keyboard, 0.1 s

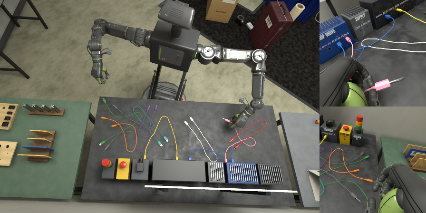R -287 1027 618, 35 93 -14, -35 -1 -94, 4, tips 17 33 106, 18 61 108, 6 44 74, -10 40 66, -21 39 59. L 554 1188 403, -35 93 13, 35 0 94, 0, tips 18 -37 106, 19 -54 107, 6 -44 65, -10 -41 58, -22 -42 52. Base. Camera 1258, 5 92 40, 100 -6 0

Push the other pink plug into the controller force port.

L> a9 r3 s5 q4 thumb 0 -2 -1 index 0 1 -1 ring 0 -1 -1
